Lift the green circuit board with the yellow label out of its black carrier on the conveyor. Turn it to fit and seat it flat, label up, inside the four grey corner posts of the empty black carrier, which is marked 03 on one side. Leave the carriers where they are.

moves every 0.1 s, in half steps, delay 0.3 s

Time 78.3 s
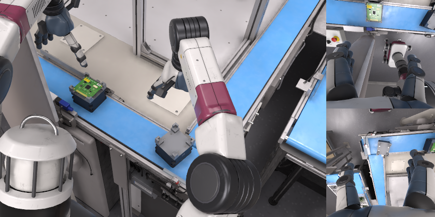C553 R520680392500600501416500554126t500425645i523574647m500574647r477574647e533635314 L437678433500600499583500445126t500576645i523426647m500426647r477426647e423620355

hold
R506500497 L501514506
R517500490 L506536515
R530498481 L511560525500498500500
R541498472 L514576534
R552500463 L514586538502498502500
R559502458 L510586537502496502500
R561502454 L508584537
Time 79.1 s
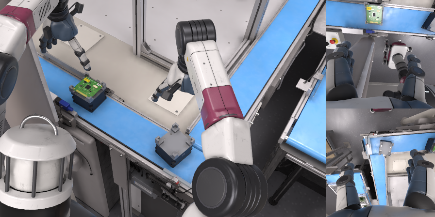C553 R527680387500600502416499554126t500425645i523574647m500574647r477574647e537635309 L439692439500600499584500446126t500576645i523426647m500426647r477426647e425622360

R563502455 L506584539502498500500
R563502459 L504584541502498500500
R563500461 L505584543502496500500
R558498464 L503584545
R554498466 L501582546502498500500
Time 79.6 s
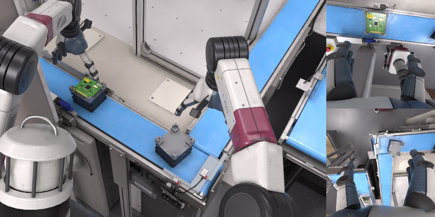C553 R544680376500600502416499554126t500425645i523574647m500574647r477574647e547635297 L441714450498600499585501448126t500576645i523426647m500426647r477426647e430630373

R545500471 L498572540502498500500
R535500478 L497558532
R522500486 L498536520502498500500
R509500493 L499516508
R502500498 L500502502
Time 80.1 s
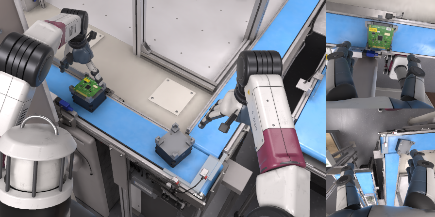C553 R556680368500600502416499554126t500425645i523574647m500574647r477574647e554636289 L441733460498600500586502450126t500576645i523426647m500426647r477426647e432641387

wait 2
Lr500498499
Lr500490495
Lr500486493
Lr500480489
Lr500484491
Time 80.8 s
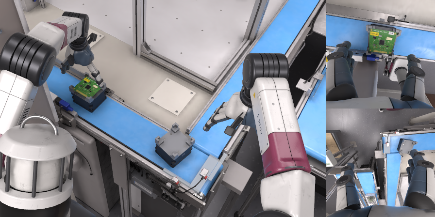C553 R556680368500600501416500554126t500425645i523574647m500574647r477574647e554636289 L441734461498600500587502450126t500576645i523426647m500426647r477425646e432642388

Lr500487491
Lr500491492
Lr500494495
Lt500499500i500501500m500501500
L500512500t500491500i500509500m500509500
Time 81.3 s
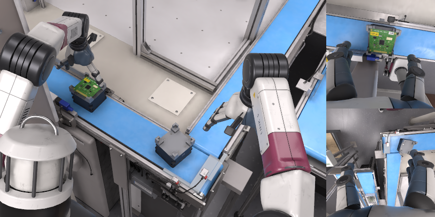C553 R556680368500600501416500554126t500425645i523574647m500574647r477574647e554636289 L441734460498600500587502450126t500576645i523426647m500426647r477401632e432642388

L500532502t500488500i500512500m500512500
L500552502t500489500i500511500m500511500
L502562504500502500500t500491500i500505500m500505500
L500556502i500504500m500504500
L500544500t500501500i500501500m500501500
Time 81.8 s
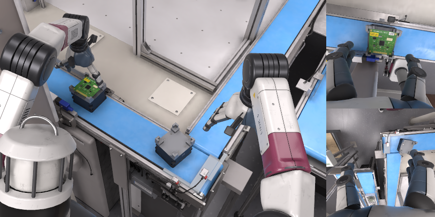C553 R556680368500600501416500554126t500425645i523574647m500574647r477574647e554636289 L441738461498600500587502450113t500567645i523436647m500436647r477397629e433645390

L500532498t500501501i500504501m500504501r500502502
L500524498t500499499i500502500m500502500r500500499
L500514498i500499500m500499500
Lt500497500i500501500m500501500r500500499
Lt500498499i500501499m500501499r500498498
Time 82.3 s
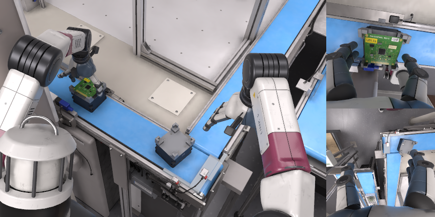C553 R556680368500600501416500554126t500425645i523574647m500574647r477574647e554636289 L441750461498600500586502449104t500563646i523441647m500441647r477398630e434649394

L500500500t500498500i500501500m500501500
Lt500500499i500499500m500499500
Lt500493500i500507500m500507500r500496496
L500498502t500499500i500501500m500501500
Lt500496501i500504500m500504500r500498498
L500498500t500495500i500504500m500504500r500496496
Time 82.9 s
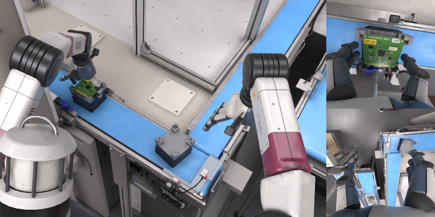C553 R556680368500600501416500554126t500425645i523574647m500574647r477574647e554636289 L441751461498600500586502449100t500559645i523442647m500442647r477401633e434649394

Lt500492500i500504500m500504500
Lt500498500i500504500m500504500
Lt500499500i500504500m500504500
Lt500499500i500504500m500504500
hold
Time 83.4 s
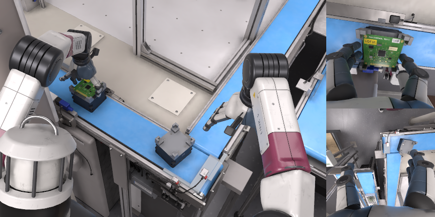C553 R556680368500600501416500554126t500425645i523574647m500574647r477574647e554636289 L441751461498600500586502449086t500552645i523448647m500448647r477402633e434649394

Lt500497500m500502500
Lt500499500
Lt500496500i500504500m500504500r500498498
Lt500494500i500505500m500505500r500502501
Lt500493500i500506500m500506500r500505504
Lt500493500m500506500r500505503
Lt500493500m500507500r500503502
Lr500502501
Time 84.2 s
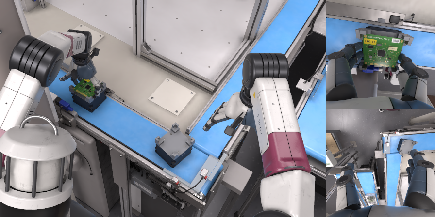C553 R556680368500600501416500554126t500425645i523574647m500574647r477574647e554636289 L441751461498600500586502449081t500551645i523453647m500452647r477405636e434649394

hold
Lm500506500
Lt500494500i500504500m500505500r500496497
L500498500500498500500t500495500r500494496
L500496500
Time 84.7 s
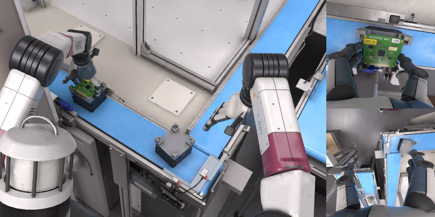C553 R556680368500600501416500554126t500425645i523574647m500574647r477574647e554636289 L441751461498600500586502449080t500551645i523454647m500453647r477415642e434649394

L500492500i500503500r500493495
L500486500m500504500r500494496
L500476500r500494496
L500468500t500496500r500494496
L500460500
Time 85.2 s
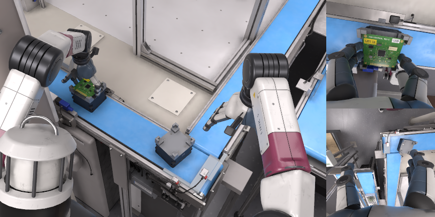C553 R556680368500600501416500554126t500425645i523574647m500574647r477574647e554636289 L441749461498600500587502450080t500551645i523454647m500453647r477412641e434649393

L500454500
L500464500t500495500r500499499
L500482500
hold
L500500502
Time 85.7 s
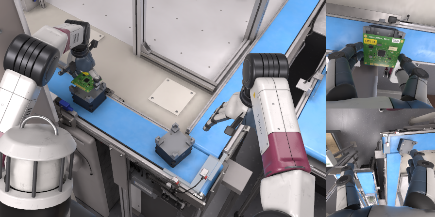C553 R556680368500600501416500554126t500425645i523574647m500574647r477574647e554636289 L441739461498600501587502450081t500551645i523454647m500453647r477407637e433644390

hold
L507498495500506500500
L518496486500518500500
L535492478500528500500
L548490469500530500500
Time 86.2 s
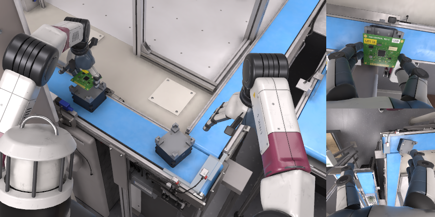C553 R556680368500600501416500554126t500425645i523574647m500574647r477574647e554636289 L441739461498600500586502449081t500551645i523454647m500453647r477409639e433644390

L556488464500532500500
L559490460500534500500
L561492460500534498500
L561496458498534498500
L561498458498536500500
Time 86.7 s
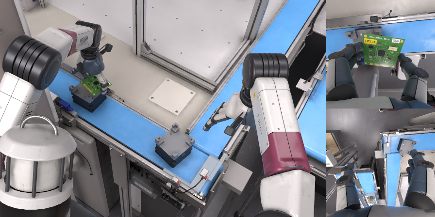C553 R556680368500600501416500554126t500425645i523574647m500574647r477574647e554636289 L454736453498600501568503427081t500551645i523454647m500453647r477409639e436641384

L559500458500536500500
L561500458500538498500
L561500458500538498500
L563500461500538500500
L565500461498538500500
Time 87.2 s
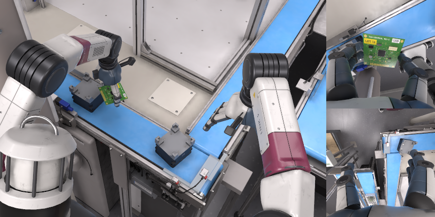C553 R556680368500600501416500554126t500425645i523574647m500574647r477574647e554636289 L470736442499600502541502409081t500551645i523454647m500453647r477409639e441639378

L565500461498538498500
L560500462500538498500
L558500462500538498500
L559502460500538500500
L559502460500536500500
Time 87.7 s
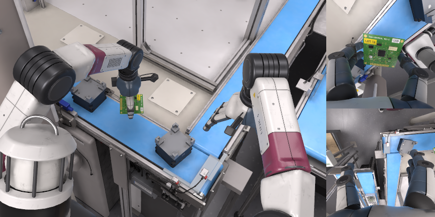C553 R556680368500600501416500554126t500425645i523574647m500574647r477574647e554636289 L487736431500600502507502400081t500551645i523454647m500453647r477409639e445639374

L559500460498536500500
L559498458498536498500e508508505
L561500458500536498500e507510507
L561502458500536498500e511514507
L561506456500534500500e515520510
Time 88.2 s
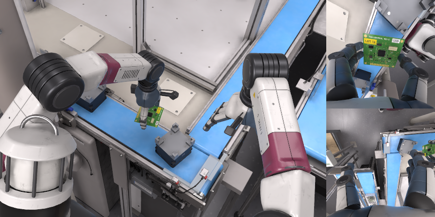C553 R556680368500600501416500554126t500425645i523574647m500574647r477574647e554636289 L504736419501600502469502405081t500551645i523454647m500453647r477409639e450641372

L559510460500532500500e517522508
L554516466498532498500e521526506
L545522473498532498500e516528516
L532526481500530498500e510526521
L517524492500522498500e504518515
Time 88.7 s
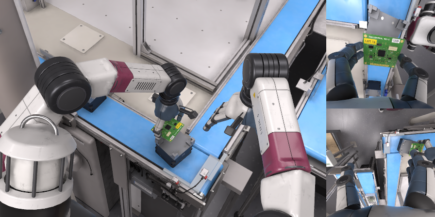C553 R556680368500600501416500554126t500425645i523574647m500574647r477574647e554636289 L518738410501600501444502417081t500551645i523454647m500453647r477409639e454647373

L507522495e505512507
L502514498500502500500e503508506
Le504504502
hold
hold
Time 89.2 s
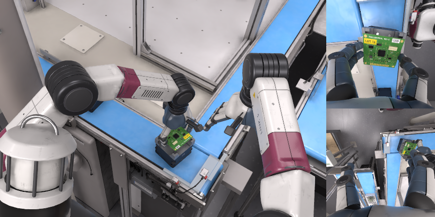C553 R556680368500600501416500554126t500425645i523574647m500574647r477574647e554636289 L523744407502600501432502427081t500551645i523454647m500453647r477410639e456651376

L500500500
L500502500
L498506502500498500500
L498510502
L498510500
L500508500
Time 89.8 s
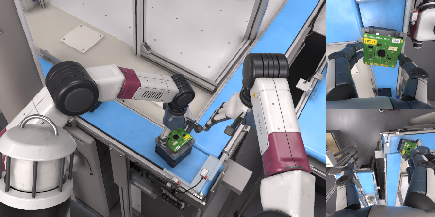C553 R556680368500600501416500554126t500425645i523574647m500574647r477574647e554636289 L523745407502600501432502427081t500551645i523454647m500453647r477410639e457652376

L500506500
L500504500
L498504498
hold
L500500500
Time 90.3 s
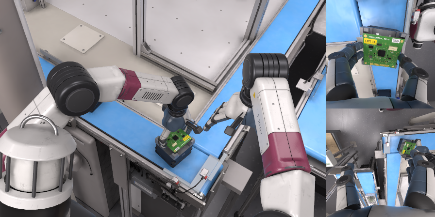C553 R556680368500600501416500554126t500425645i523574647m500574647r477574647e554636289 L523747407502600501432502426081t500551645i523454647m500453647r477410639e457652377

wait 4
L502500500
L502502500
L500504500
L500506500
hold
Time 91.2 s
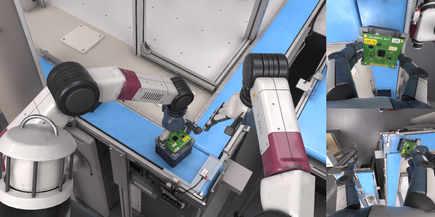C553 R556680368500600501416500554126t500425645i523574647m500574647r477574647e554636289 L523747407502600501432502426081t500551645i523454647m500453647r477410639e457653377

hold
L500502500
hold
hold
L500504498
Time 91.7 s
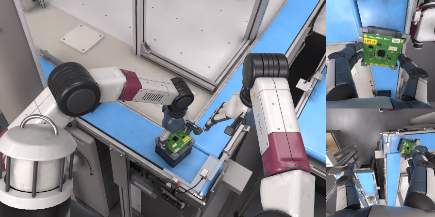C553 R556680368500600501416500554126t500425645i523574647m500574647r477574647e554636289 L523748407502600501432502426081t500551645i523454647m500453647r477410639e457653377

L500508496
L500512498
L500510500
L500510502
L500508500
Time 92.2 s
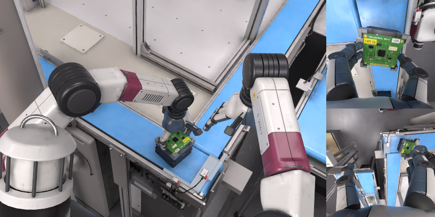C553 R556680368500600501416500554126t500425645i523574647m500574647r477574647e554636289 L523749407502600501432502426081t500551645i523454647m500453647r477410639e458654377

hold
hold
hold
Lt500498500i500501500m500502500r500498498
Lt500499500i500500501m500501500r500499500
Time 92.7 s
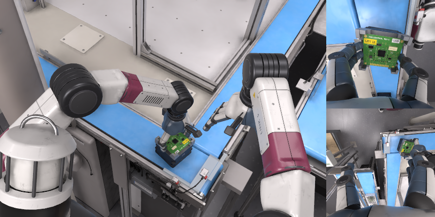C553 R556680368500600501416500554126t500425645i523574647m500574647r477574647e554636289 L523751407502600501432502426081t500551645i523454647m500452647r477410639e458654377

Lt500502500i500498500m500498500
Lt500503500i500497500m500497500r500499499
Lt500504500i500496500m500496500
Lt500508500i500491500m500492500r500497498
Lt500508500i500490500m500491500r500492494
Lr500490493
Lt500503500i500496499r500492493
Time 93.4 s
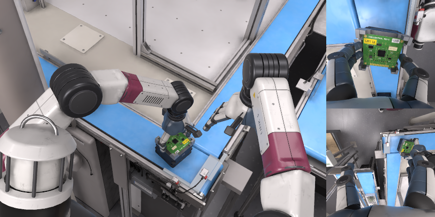C553 R556680368500600501416500554126t500425645i523574647m500574647r477574647e554636289 L523751407502600501432502426093t500556645i523447647m500446647r477408638e458654377

Lr500494495
hold
hold
L500494500
L500484502
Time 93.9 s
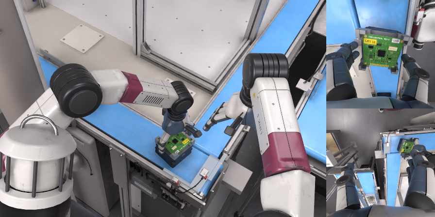C553 R556680368500600501416500554126t500425645i523574647m500574647r477574647e554636289 L523751407502600501432502426101t500560645i523441647m500441647r477400632e458654377

L502464502
L502444502
L500430500
L500420500
L498422500
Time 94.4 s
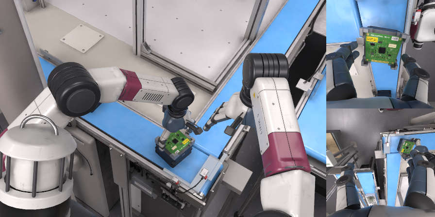C553 R556680368500600501416500554126t500425645i523574647m500574647r477574647e554636289 L523744407502600501432502426102t500561645i523441646m500441647r477398630e457651376

L498430498
L500450498
hold
L500496500
hold
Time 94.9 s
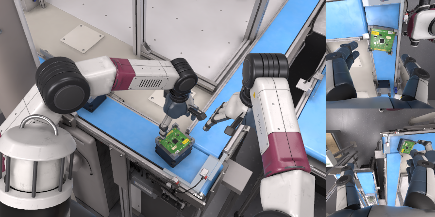C553 R556680368500600501416500554126t500425645i523574647m500574647r477574647e554636289 L523726407502600501432502426102t500561645i523441646m500441647r477398630e453645373

hold
hold
hold
hold
hold
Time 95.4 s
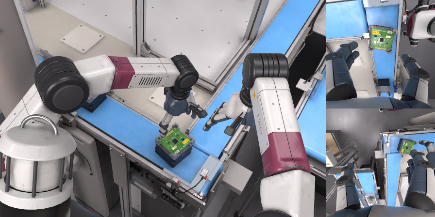C553 R556680368500600501416500554126t500425645i523574647m500574647r477574647e554636289 L523725407502600501432502426102t500561645i523441646m500441647r477398630e453645373

hold
hold
hold
hold
hold
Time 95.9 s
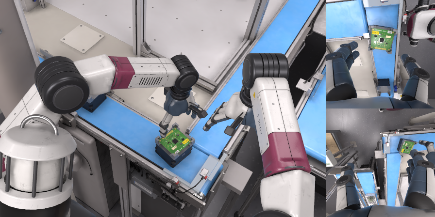C553 R556680368500600501416500554126t500425645i523574647m500574647r477574647e554636289 L523725407502600501432502426102t500561645i523441646m500441647r477398630e453645373

done
